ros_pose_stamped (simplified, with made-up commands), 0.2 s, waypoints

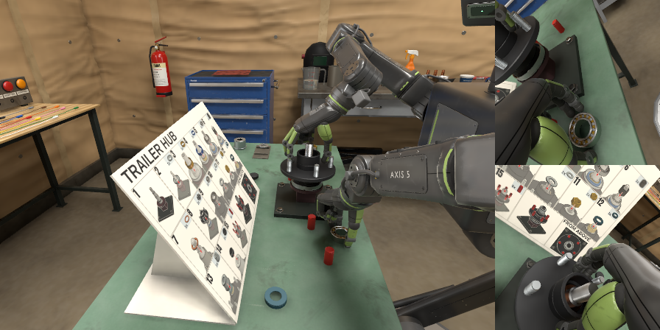R 390 -34 134, 1 0 -100, 100 2 1, 66, tips 15 5 124, 24 86 125, 5 87 125, -10 41 59, -22 40 53. L 312 103 19, 0 0 -100, -27 96 0, 53, tips 15 -13 125, 24 -81 125, 6 -81 126, -10 -40 66, -21 -39 60. Base. Camera 428 629 423, 16 -89 -43, -99 -17 -2
right_pose: {position: {x: 0.3903, y: -0.0336, z: 0.1344}, orientation: {x: 0.700, y: 0.715, z: 0.004, w: 0.006}}
right_gripper: {position: 0.0665}
right_thumb: {thumb_x: 0.0149, thumb_y: 0.0052, thumb_z: 0.1240}
right_index: {index_x: 0.0240, index_y: 0.0864, index_z: 0.1249}
right_middle: {middle_x: 0.0053, middle_y: 0.0869, middle_z: 0.1252}
right_ring: {ring_x: -0.0101, ring_y: 0.0409, ring_z: 0.0588}
right_little: {little_x: -0.0221, little_y: 0.0402, little_z: 0.0531}
left_pose: {position: {x: 0.3119, y: 0.1034, z: 0.0192}, orientation: {x: 0.137, y: -0.991, z: 0.000, w: 0.000}}
left_gripper: {position: 0.0533}
left_thumb: {thumb_x: 0.0147, thumb_y: -0.0126, thumb_z: 0.1245}
left_index: {index_x: 0.0238, index_y: -0.0809, index_z: 0.1255}
left_middle: {middle_x: 0.0062, middle_y: -0.0810, middle_z: 0.1255}
left_ring: {ring_x: -0.0098, ring_y: -0.0399, ring_z: 0.0664}
left_little: {little_x: -0.0213, little_y: -0.0395, little_z: 0.0598}
base: {forward: 0.0000, left: 0.0000, turn_left: 0.000}

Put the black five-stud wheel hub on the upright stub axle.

right_pose: {position: {x: 0.3893, y: -0.0338, z: 0.1547}, orientation: {x: 0.699, y: 0.715, z: 0.002, w: 0.006}}
right_gripper: {position: 0.0633}
right_thumb: {thumb_x: 0.0150, thumb_y: 0.0067, thumb_z: 0.1243}
right_index: {index_x: 0.0245, index_y: 0.0859, index_z: 0.1252}
right_middle: {middle_x: 0.0051, middle_y: 0.0859, middle_z: 0.1256}
right_ring: {ring_x: -0.0101, ring_y: 0.0400, ring_z: 0.0639}
right_little: {little_x: -0.0212, little_y: 0.0394, little_z: 0.0574}
left_pose: {position: {x: 0.3118, y: 0.1034, z: 0.0196}, orientation: {x: 0.137, y: -0.991, z: 0.000, w: 0.000}}
left_gripper: {position: 0.0541}
left_thumb: {thumb_x: 0.0149, thumb_y: -0.0123, thumb_z: 0.1245}
left_index: {index_x: 0.0239, index_y: -0.0807, index_z: 0.1255}
left_middle: {middle_x: 0.0063, middle_y: -0.0813, middle_z: 0.1255}
left_ring: {ring_x: -0.0097, ring_y: -0.0400, ring_z: 0.0655}
left_little: {little_x: -0.0207, little_y: -0.0395, little_z: 0.0581}
base: {forward: 0.0000, left: -0.0002, turn_left: 0.000}
